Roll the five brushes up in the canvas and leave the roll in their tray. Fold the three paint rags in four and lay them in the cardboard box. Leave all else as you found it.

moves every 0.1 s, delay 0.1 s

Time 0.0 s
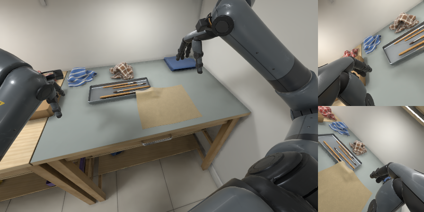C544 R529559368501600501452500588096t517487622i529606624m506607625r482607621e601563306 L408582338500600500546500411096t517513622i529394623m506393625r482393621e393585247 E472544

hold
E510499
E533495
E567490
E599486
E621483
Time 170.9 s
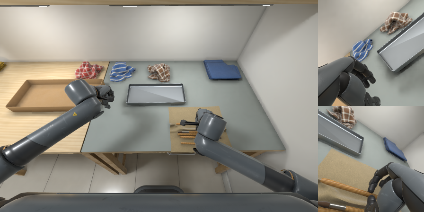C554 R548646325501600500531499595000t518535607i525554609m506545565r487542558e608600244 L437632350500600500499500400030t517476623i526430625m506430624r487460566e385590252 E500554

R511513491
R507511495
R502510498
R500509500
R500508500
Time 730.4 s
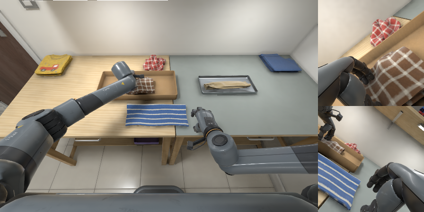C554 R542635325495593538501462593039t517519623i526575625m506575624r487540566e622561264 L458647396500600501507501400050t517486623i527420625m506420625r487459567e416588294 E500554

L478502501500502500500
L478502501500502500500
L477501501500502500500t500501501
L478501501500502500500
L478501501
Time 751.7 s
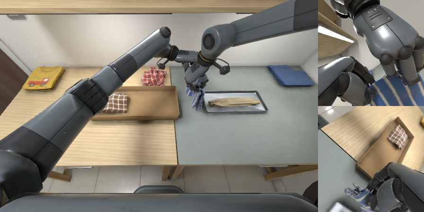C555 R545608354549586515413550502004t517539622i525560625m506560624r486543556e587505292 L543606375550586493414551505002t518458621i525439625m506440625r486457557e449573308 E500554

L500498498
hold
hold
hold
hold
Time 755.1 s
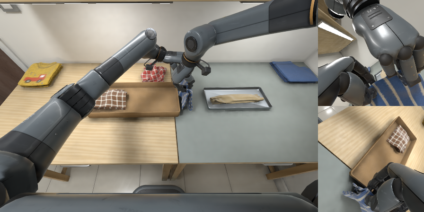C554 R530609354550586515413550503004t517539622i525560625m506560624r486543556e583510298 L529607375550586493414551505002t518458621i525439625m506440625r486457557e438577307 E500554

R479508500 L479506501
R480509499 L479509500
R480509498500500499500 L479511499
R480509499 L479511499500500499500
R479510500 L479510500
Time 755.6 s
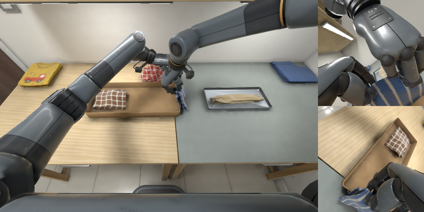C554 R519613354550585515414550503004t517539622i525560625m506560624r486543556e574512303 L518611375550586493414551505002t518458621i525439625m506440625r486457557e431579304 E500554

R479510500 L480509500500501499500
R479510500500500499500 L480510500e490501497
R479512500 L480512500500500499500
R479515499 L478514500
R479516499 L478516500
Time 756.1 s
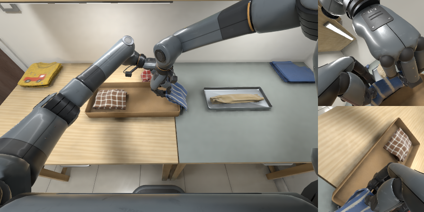C554 R508619354551585515414552503004t517539622i525560625m506560624r486543556e563516307 L507616375552585493415552505002t518458621i525439625m506440625r486457557e426581302 E500554

R478515499500500499500 L479515500500500499500
R478515499 L480516499
R478515500 L479516499500500499500
R480514500 L480514500
R482513500 L482513500
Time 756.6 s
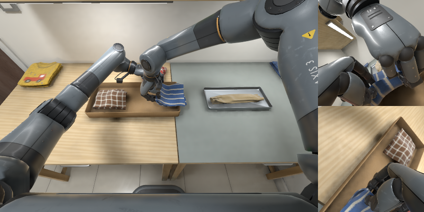C554 R497627354552584514415553503004t517539622i525560625m506560624r486543556e552523311 L496625375553584493416553505002t518458621i525439625m506440625r486457557e423584299 E500554

R483512500 L483512500
R484511500 L483512501
R483510500 L483511501
R482511499 L483510500
R482509499 L482509500500500501500
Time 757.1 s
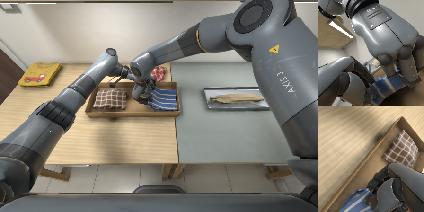C554 R487633354552584514415553503004t517539622i525560625m506560624r486543556e544530312 L486632375553584493416554505002t518458621i525439625m506440625r486457557e422585299 E500554

R482506500501500501500 L481507500
R481505500 L481505499500500502500e494495501
R481506499500499502500 L481506499e494495501
R481506499 L481505500500500501500
R481505500500500502500 L482505501500500501500
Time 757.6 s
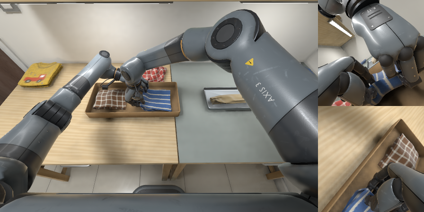C554 R477638354551585515414551502004t517539622i525560625m506560624r486543556e536536311 L476636375551586493415552505002t518458621i525439625m506440625r486457557e420584298 E500554

R482503500 L482502501
R483501499 L483500500
R482500499i498480492 L483499500
R482499499 L482500500
R482499499 L482500500
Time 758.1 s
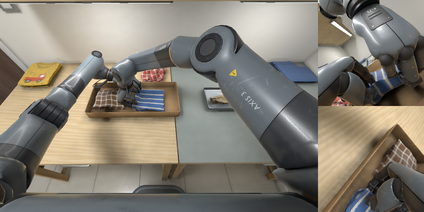C554 R467639354549586515413550502004t517539622i525560625m506560624r486543556e529542310 L466637375551586493414551505002t518458621i525439625m506440625r486457557e418583299 E500554

R483499499 L484500501
R489499500 L490499500
L497499500
hold
R501500499
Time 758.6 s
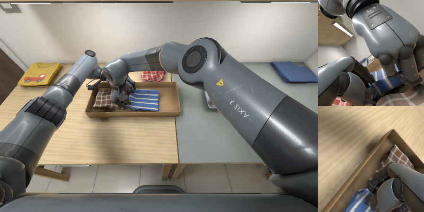C554 R461639354549586515413550502004t517539622i525560625m506560624r486543556e524545308 L459637375551586493414551505002t518458621i525439625m506440625r486457557e418581299 E500554

hold
hold
R495500500500500502500 L495500500500500502500
R490500500500500504500 L490501500500500504500
R488501499500500504500 L488501500500500505500
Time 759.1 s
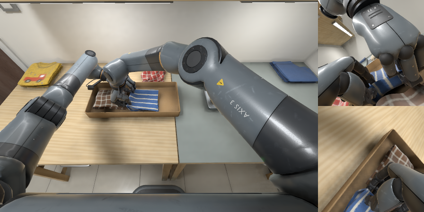C554 R460639354548586515413548503004t517539622i525560625m506560624r486543556e524546308 L459637375549587493413550505002t518458621i525439625m506440625r486457557e418581299 E500554

R489501499500500504500 L489500499500500505500
R493501500 L493500499
Rm500482491
hold
hold
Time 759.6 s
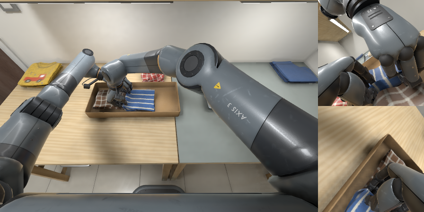C554 R455639354544589515410544502004t517540622i525560625m506560624r486543556e523548307 L454637375544590493411544505002t517458621i525439625m506440625r486457557e415581298 E500554

Rt505532483
R500499500500500501500t505532484
R500499500500500503500t503523490i499485494m500487494r500499502 L499499500500500503500t503479490i499516494m500514493r500501502
R500498500500500505500t501507498i499494498m500495498r500499505 L499498500500500505500t501495498i499507498m500506497r500501505
R500498500500500506500t500489501i501505499m500506499r500500507 L500498500500500506500t499513502i500495500m500494500r500503507
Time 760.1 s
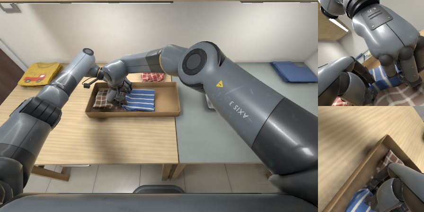C554 R455639354541590515409541502004t517539622i525561625m506560625r487542557e524547308 L454637375542591493409542505002t518459622i525439625m506440625r487458558e415581298 E500554

R500498500500500506500t500493501i500500499m500500499r500500507 L500498500500500506500t499508502i500500499m500499500r500502507
R499498500500500506500t500488501i500505500m500505500r500499505 L500498500500500506500t499513501i501494499m500494499r500501505
R499496500500500506500t500493500i500503500m500502500r500498504 L500496500500500506500t500505501i500498500m500498500
R499490499500500505500t500492500i501508500m500508500r500499502 L499489499500500505500t500507500i501493500m500493500e490493498
R499482498500500503500t500499500i500502500m500502500 L499481499500500503500t500502500i500498500m500497500
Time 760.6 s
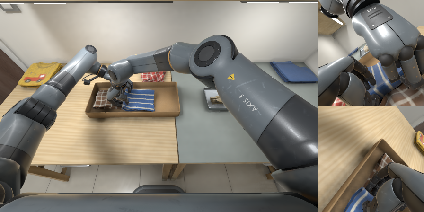C554 R454638354531594515405531502022t517526623i525566625m506565624r487540567e530546310 L454636375531595493405532505021t517472624i525435624m506435625r487460566e412580297 E500554

R499478498500500503500t500495500i501506500m500506500 L498477498500500502500t500507500i501493500m500493500
R499478498t500498500i500502500m500503500 L499477497500500502500t500502500i500498500m500498500
R499478499500500502500t500493500i501507500m500508500 L499477498500500503500t500506500i501494500m500494500
R501478500500501503500t500493500i501506500m500507500 L497478499500499502500t500507500i501493500m500493500
R511482498499502504500 L492481499501496499500
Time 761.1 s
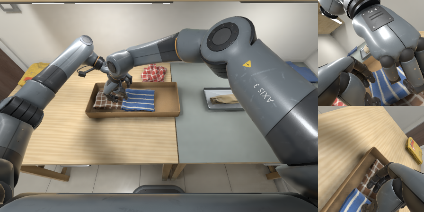C554 R453627354526595515404526503037t517520623i526574625m506574624r487540567e535538311 L453624374526596493404527505035t516479624i526427624m506427625r487460566e406576295 E500554

R523486497499504505500 L485485498502492497500
R528489497499505506500t500499500i500501500 L481487498502489496500
R529490498499505506500 L481487498502489496500
R529489497499505505500 L481488498502489496500e479496481
R529489497498505505500 L481488498502489496500
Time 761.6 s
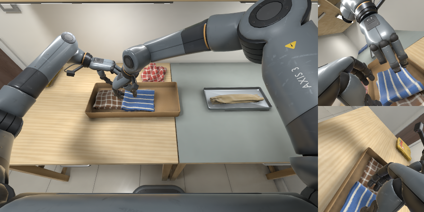C554 R466620352518598513402516510045t517516623i526577625m506578624r487540567e550529312 L444616374532595501406532490045t516484624i526422624m506422625r487460566e396575287 E500554

R529489497498505505500 L481488498502489496500
R530490497499505506500 L481488497502490496500
R531492500500506506500 L483491496502491497500
R533494504500507506500 L485493496501493498500
R534495505500508507500 L486494496501493498500
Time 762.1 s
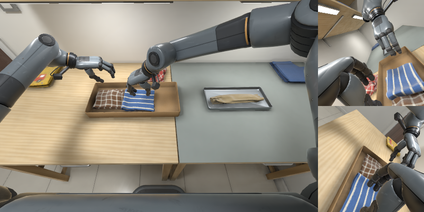C554 R481614352508599510402506520045t517516623i526577625m506578624r487540567e569524309 L434610372537592511411538474045t516484624i526422624m506422625r487460566e387573277 E500554

R535495505500508507500 L487494497501493498500
R535495505500507507500 L487494496501494498500
R534496504500507507500 L487493496501494498500
R533496505501508507500 L487494496501493498500
R533495505501508506500 L486494496501493498500
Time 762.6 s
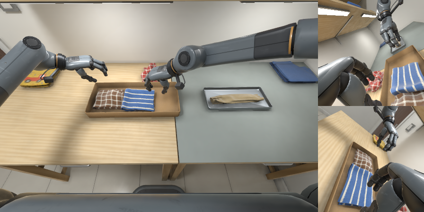C554 R500612354496599511406493534045t517516623i526577625m506578624r487540567e590526302 L427607370538591517416542464045t516484624i526422624m506422625r487460566e382572269 E500554

R534495505500508506500 L487494496501494498500
R534495505500508507500 L487493497501494498500
R535495506501508507500 L488494497500494498500e493491488
R535495505501508507500 L487494497500493498500
R534496505500508507500 L487493496501493499500
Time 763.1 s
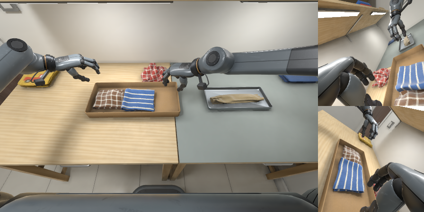C554 R518609357486598514414481547045t517516623i526577625m506578624r487540567e606531289 L420603368539589523423545455045t516484624i526422624m506422625r487460566e378569262 E500554

R532497505500507506500 L488494495501494499500
R520499503500504504500 L492497497
R507500501 L497499500500499499500
hold
hold
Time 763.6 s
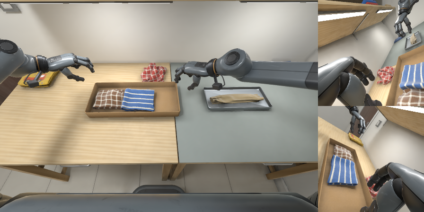C554 R528608359479597515420474554045t517516623i526577625m506578624r487540567e615537280 L416601367539588527427547450045t516484624i526422624m506422625r487460566e376566257 E500554

hold
hold
R500500499 L501499499
R499500499
hold
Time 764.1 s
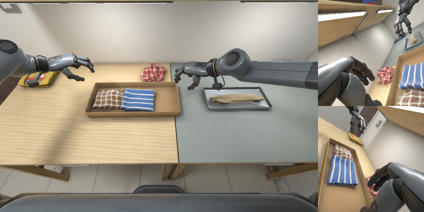C554 R528608359479597515420474554045t517516623i526577625m506578624r487540567e615537280 L416601367539588527427547450045t516484624i526422624m506422625r487460566e376566257 E500554

hold
hold
L508505509500499500500
L516510519500498500500i500501500m500501500
L518512524500497500500
L517511524500497500500t500499500
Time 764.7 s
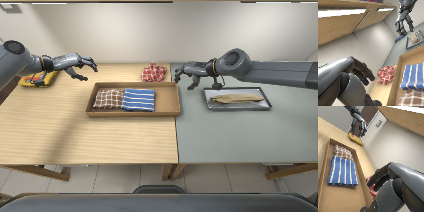C554 R528608358480597515420474554045t517516623i526577625m506578624r487540567e615536280 L419603371539588527428547449045t516484624i526422624m506422625r487460566e377568261 E500554

L517511523501497500500
L518512522501497500500
L518512522500497501500
L518512522500497501500
L518512522501497500500e513505519
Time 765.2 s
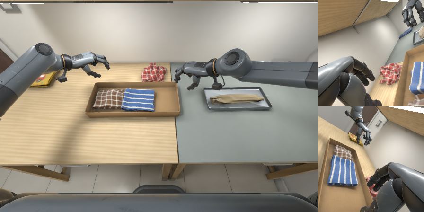C554 R528608358480597515420474554045t517516623i526577625m506578624r487540567e615536280 L429610383537588529430547446044t517483624i526423624m506423625r487460566e384574271 E500554

L518512522501497500500
L517512522501497500500i500501500m500501500
L517512522500497500500i500500501
L518513522500497500500t501495499i500502500m500502499
L519512523500497500500t500499500i500501500m500501500
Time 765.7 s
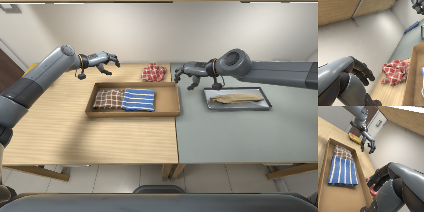C554 R528608358480597515420474554045t517516623i526577625m506578624r487540567e615536280 L438616395536588531433547442043t517483624i526423625m506424625r487460566e392577282 E500554

L519513523500497501500
L518512524501497501500t500501500
L517512523501497500500
L516510521500497500500
L510506513
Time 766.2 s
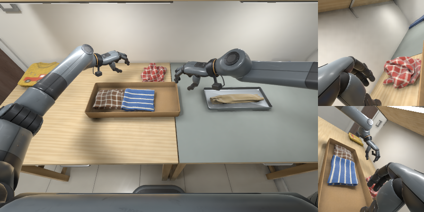C554 R528608358480597515420474554045t517516623i526577625m506578624r487540567e615536280 L448623408534588532436547439040t517481623i526425625m506425625r487460566e406580293 E500554

hold
hold
hold
L500500500
hold
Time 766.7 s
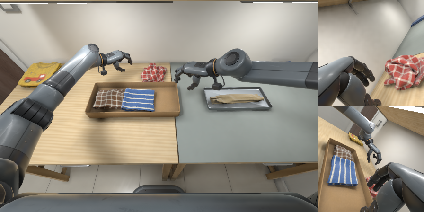C554 R528608358479597515420474554045t517516623i526577625m506578624r487540567e615536280 L451625411534588533437547438040t517481623i526425625m506425625r487460566e410580296 E500554

L506501499500501501500i500501500m500501500
L515502496498502503500
L521504493497502504500t500498500i500501500
L523504493496502504500t500494499i500503499m500503499r500500499e501494504
L523505493496503504500t500498500i500501500m500501500r500500501
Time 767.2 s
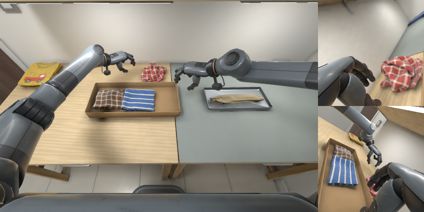C554 R528608358479597515420474554045t517516623i526577625m506578624r487540567e615536280 L456626410531590530434543438039t517481623i526425625m506426625r487460566e411579296 E500554

L523505494496503504500t500495500i500503500m500503500r500500499
L522507493496503504500t500502501i500500501m500500501r500500501
L522506493496503504500
L518508495497502504500i500499500m500499500
L512510499
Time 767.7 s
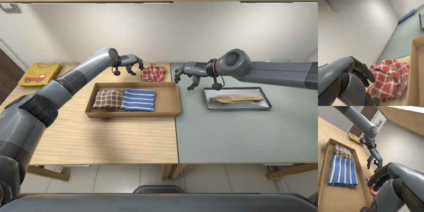C554 R528608358479597515420474554045t517516623i526577625m506578624r487540567e615537280 L468630406525594521428533439035t517478624i526427625m506428625r487460567e414578299 E500554

L507513502
L504514503
L504514503
L504513503
L505513503
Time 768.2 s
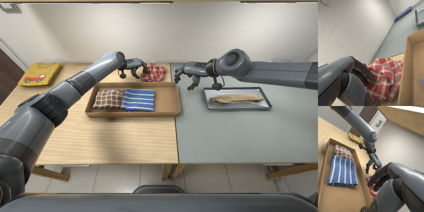C554 R528608358479597515420474554045t517516623i526577625m506578624r487540567e615536280 L472636407524595520427531439036t517479624i526427625m506427625r487460567e419579301 E500554

L505513502
L503510502
L501504501
hold
L500500500
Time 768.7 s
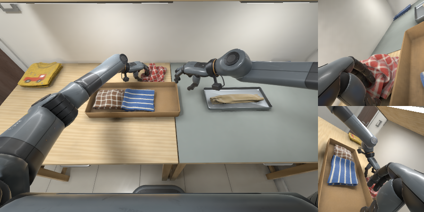C554 R528608358479597515420474554045t517516623i526577625m506578624r487540567e615536280 L474642408524595520427531439036t517479624i526427625m506427625r487460567e425581302 E500554

Lt500496500i500501500m500501500
Lt500492498i500503499m500503499r500500498
Lt500496500i500502500m500502500r500499500
Lt501489498i500506499m500506499r500499498
Lt500502500i500499500m500499500r500500501
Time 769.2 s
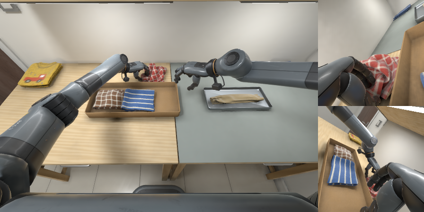C554 R528608358479597515420474554045t517516623i526577625m506578624r487540567e615537280 L474642408524595520427531439028t517474623i526429624m506429624r487460566e425581302 E500554

Lt501493498i500504499m500504499r500500499
Lt501487496i499507499m500507498r500500497
Lt502476492i499512497m500512496r500500497
Lt503476490i499513496m500513495r500500497
Lt502484493i499510497r500500497
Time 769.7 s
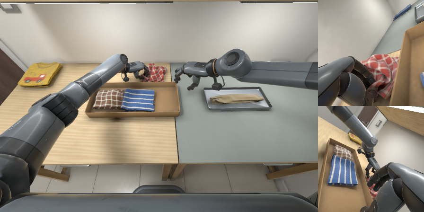C554 R528608358479597515420474554045t517516623i526577625m506578624r487540567e615537280 L474642408524595520427531439005t518459619i525437623m506438622r487459563e425581302 E500554

Lt502485493i499510497m500509497
Lt502484493i499511497m500509497r500500497
Lt503481491i499513496m500511496
Lt503480491m500512496r500499497
Lt503479490i499514495m500513495
Lt503477489i499515495m500514494
Lt503476488i499516494r500499499
Lm500514493
Lt504475487i499517494m500515493
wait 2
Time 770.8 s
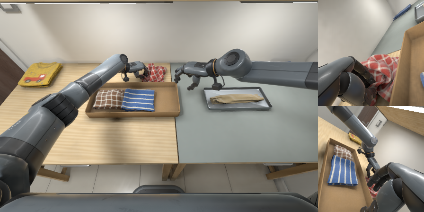C554 R528608358479597515420474554045t517516623i526577625m506578624r487540567e615537280 L474642408524595520427531439001t518457620i525439624m506441623r486458557e425581302 E500554

Li499517493m500515493
Lt504474487
hold
hold
Lt504474486i499518493m500516492
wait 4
L499500500
hold
hold
hold
L500493500500500499500
L501485500501500498500
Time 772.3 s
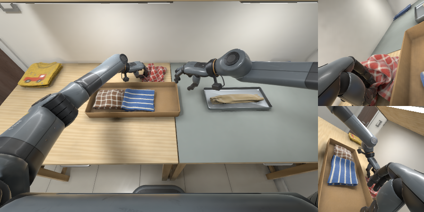C554 R528608358479597515420474554045t517516623i526577625m506578624r487540567e615537280 L474642408524595520427531439001t518457621i525439624m506441624r486458557e425581302 E500554

L500482500502499498500
L499483499e485494497
L499483498501499498500
L499482500502499498500
L500483500502499498500
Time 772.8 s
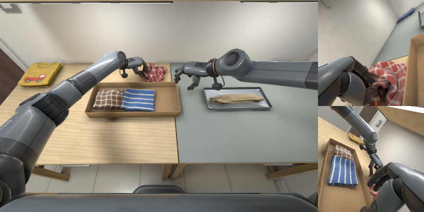C554 R528608358479597515420474554045t517516623i526577625m506578624r487540567e615536280 L474633408526594523429535439001t518457621i525439624m506441624r486458557e419579301 E500554

L500484500501499498500
L500490500
hold
hold
hold
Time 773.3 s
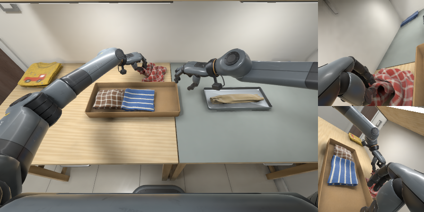C554 R528608358479597515420474554045t517516623i526577625m506578624r487540567e615536280 L474627408528593525431538439000t518457620i525439624m506441624r486458557e415577300 E500554

R509499500498502502500t500502500i500499500 L504490498502500498500
R518498499495504503500t501507500i500497500m500497500r500500499 L507480497504500496500
R522497498494505503500t500502500i500499500m500499500r500500499 L508475497504500496500
R522497498494505503500t501508499i500496500m500496500r500500498 L509475497504500496500
R522498499494504504500t500499500i500499500m500498500r500500501 L509476497504500495500
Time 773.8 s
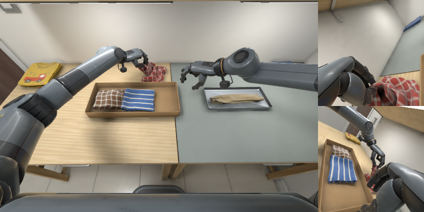C554 R535607358476597510424475560039t517520623i526575625m506576624r487540566e617537276 L477619407533590529433544441000t518457620i525439624m506441624r486458557e412577299 E500554

R522498499494504504500t500504500i500498500r500500501 L509477497504500495500
R522498499493505503500t500509498i500495499m500495499r500500498 L509476498504500495500
R521497500493505503500t500501500i500499500m500499500r500500501 L509476498504500495500t504474486e494495499
R521497500494504503500t500505499i500496499m500496499r500500499 L509476497504500495500
R520497500494504504500t499494502i500501501m500501501r500500501 L509476496504500495500
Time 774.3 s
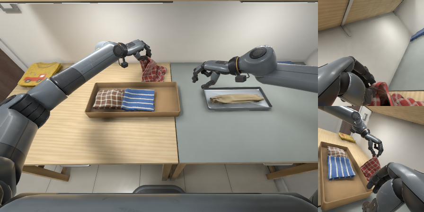C554 R547606357471596501431478569029t517526623i526571624m506572624r487540566e620536270 L482606406540584536437554444000t518457620i525439624m506441624r486458557e409576297 E500554

R521498499493506505500t500495501 L514480495504501496500m500517492
R523498499493507506500t500495501m500501501r500500501 L520484493504502496500
R523499499493507507500 L523485492503502496500
R522498500494506508500 L522486492503501496500
R522499500494507507500 L522486493504501496500
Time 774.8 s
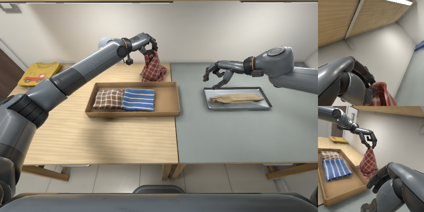C554 R558605356460591493441480579034t517522624i526572625m506572625r487540567e622536265 L491596403547579540440562449000t518457620i525439624m506441624r486458557e408576297 E500554

R522499499493507507500 L522487493504502496500i498519493
R522499499493507507500 L523486493503502496500
R523499500493507507500 L522486493503502496500t504473486
R522499499493507507500 L522486493503501496500m500517491
R522499499493507507500 L523487492504501495500
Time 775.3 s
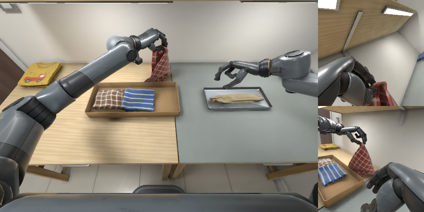C554 R569604356447584488455484588034t517522624i526572625m506572625r487540567e624536260 L503589400554572543444569455000t518457621i525440625m506441624r486458557e412578298 E500554

R522499499494507507500 L523487492504502495500i498519492
R522499499494507507500 L522487492503502496500
R518500499494505508500 L521489489503501497500m500518491
R514501499495504508500 L518491485502500497500
R512501500495504508500 L517491484502500497500
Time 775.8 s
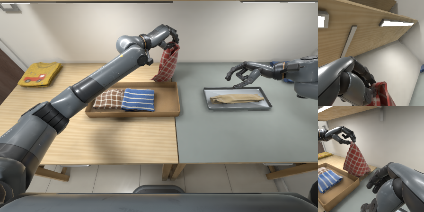C554 R579603355434574486467488594034t517522624i526572625m506572625r487540567e624537258 L515582395560566546448575460000t518457621i525439625m506441624r486458557e418585297 E500554

R512501500496505508500 L516491484502500497500i498520492
R512501500496504508500 L517491483503500498500
R513501499496504508500 L517490483503500497500
R513501499495504508500 L517490483502500497500t504472485
R512502499495504509500 L517491483502500497500
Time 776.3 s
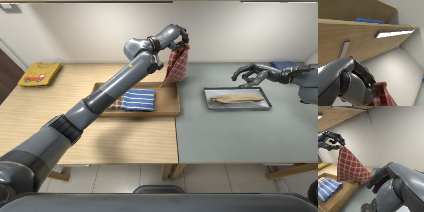C554 R586603354423562486476492597034t517522624i526572625m506572625r487540567e624539258 L524577386563561549452579463000t518457621i525440625m506441625r486458557e426595293 E500554

R512502500496504509500 L517491483502500498500
R511502500496504508500 L517491483502500498500
R507501500497504507500 L511489483502498498500
R502501501498503507500 L504488483501497498500
R500500501498503507500 L499487483501496498500e508510488
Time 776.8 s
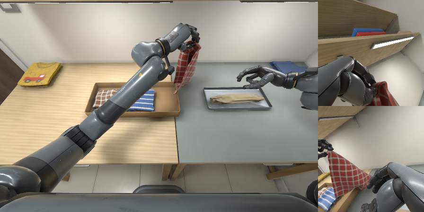C554 R590604354413548488484496599034t517522624i526572625m506572625r487540567e624542259 L532572377564557552455582465000t518457621i525440625m506441625r486458557e435602288 E500554

R500501501498503507500 L498487484501496498500e503507491
R500501501498502507500 L500487484502496499500e503506493
R500501501498502506500 L502488484502496499500e503505494
R500500501498503506500 L502487484501496499500e502503495
R500500500499503506500 L500488485501496499500e501502497
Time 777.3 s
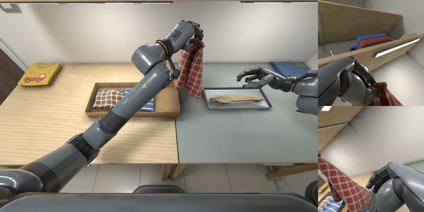C554 R590604355407537491489498599034t517522624i526572625m506572625r487540567e624544260 L532565368561554558460584464000t518457621i525440625m506441625r486458557e438607283 E500554

R499500500499501504500 L500492491
R499500500500500502500 L500497497
hold
hold
hold
